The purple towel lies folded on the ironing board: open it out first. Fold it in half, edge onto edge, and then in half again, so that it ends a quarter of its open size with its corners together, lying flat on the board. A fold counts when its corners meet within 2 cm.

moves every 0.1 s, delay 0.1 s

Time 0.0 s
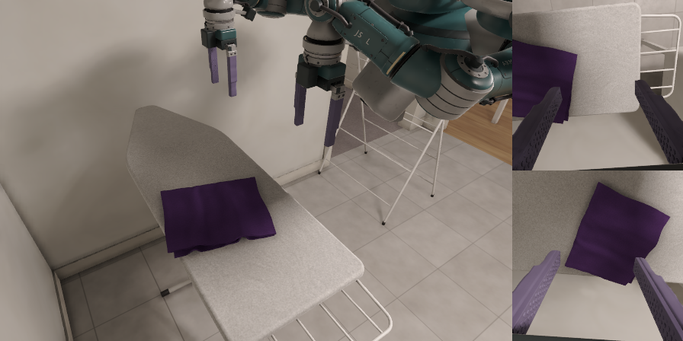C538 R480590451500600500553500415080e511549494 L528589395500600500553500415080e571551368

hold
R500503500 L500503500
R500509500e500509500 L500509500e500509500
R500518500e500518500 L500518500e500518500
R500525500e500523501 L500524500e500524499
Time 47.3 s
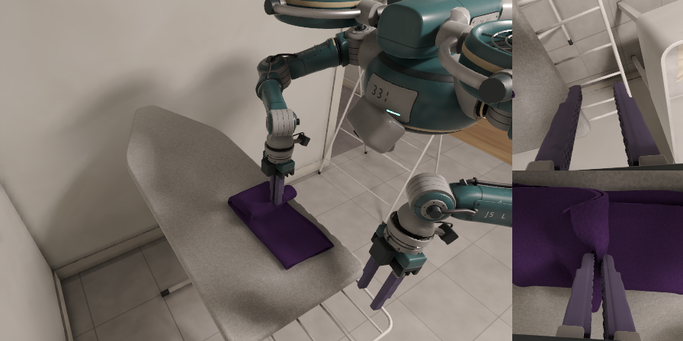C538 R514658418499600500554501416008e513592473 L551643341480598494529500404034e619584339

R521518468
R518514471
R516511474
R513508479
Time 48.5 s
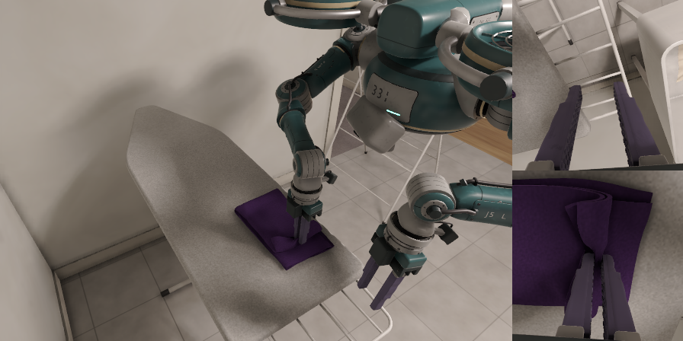C538 R528668397500600500554501416008e524597451 L551643341480598494529500404034e619584339

hold
R501500498499500500522
hold
hold
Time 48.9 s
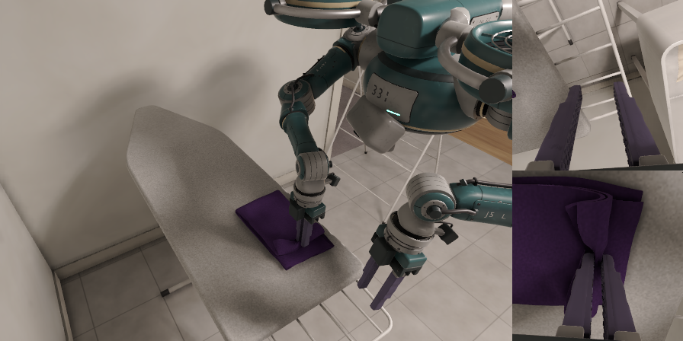C538 R529668395499600500554500416008e526597449 L551643341480598494529500404034e619584339

hold
hold
hold
hold
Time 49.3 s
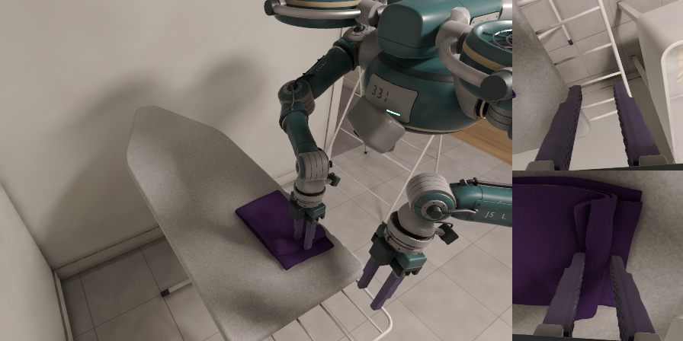C538 R529668395500600500554500416030e526597449 L551643341480598494529500404034e619584339

hold
R500499500
R499493501
R498487502
R497482503
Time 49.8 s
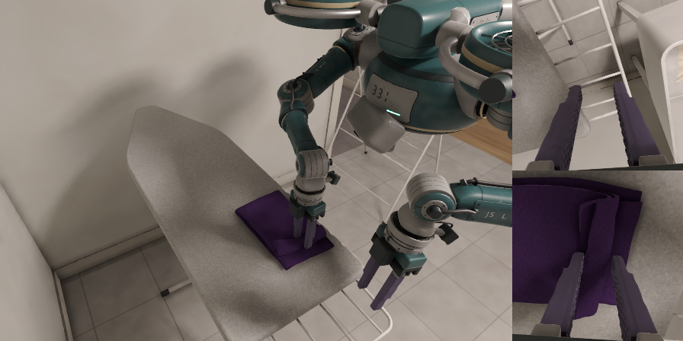C538 R529666395500600500554500416030e525597449 L551643341480598494529500404034e619584339

R496479504
R490476501
R485477498
R489485497
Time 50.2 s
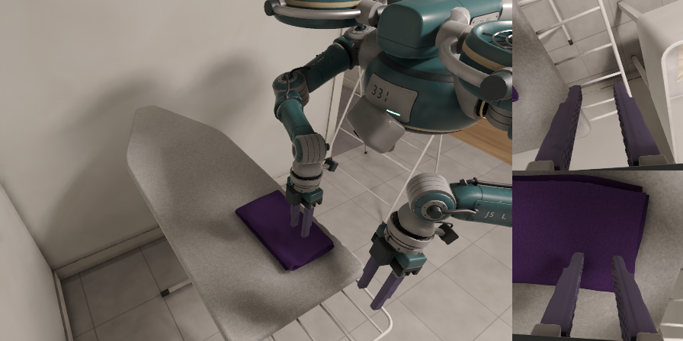C538 R525657396499600499554500416030e522592451 L551643341480598494529500404034e619584339

R496495499
hold
R500500500
R500500499
R498502491497500504500
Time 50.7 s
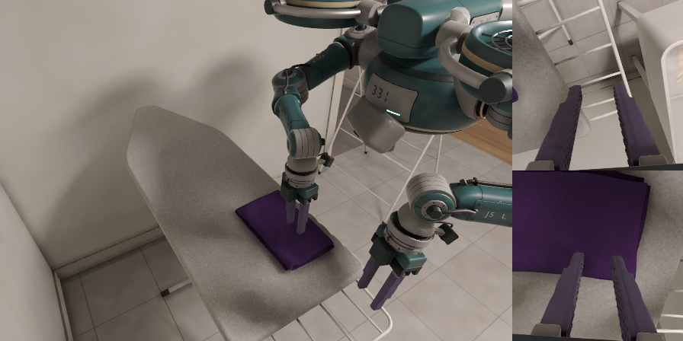C538 R523654395500600500554500416030e521590451 L551643341480598494529500404034e619584339

R496506482494501509500
R495511479493501511500
R495515479494500510500
R495519482495500508500
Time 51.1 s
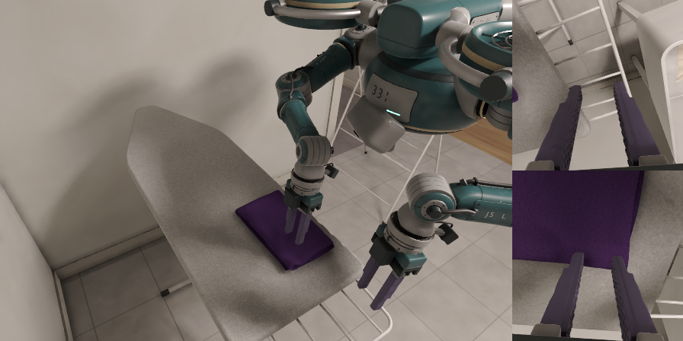C538 R522658388488599493553500415030e524591448 L551643341480598494529500404034e619584339

R497521485496500506500
R498522491497500503500
R499520495498500502500
R499516498
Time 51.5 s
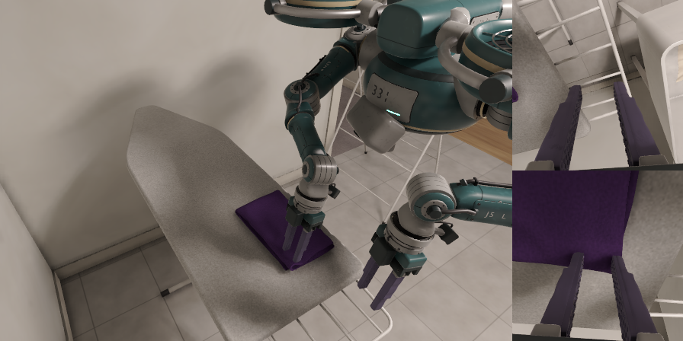C538 R520667383481597488553500415030e528595444 L551643341480598494529500404034e619584339

R500511499
R500499500
R500487502
R499480503
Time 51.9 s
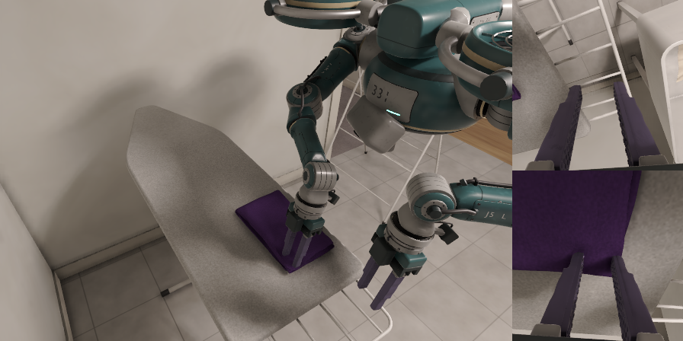C538 R520669383480597487553500415030e530597444 L551643341480598494529500404034e619584339

R498477505
R497474507
R496472510
R493471514
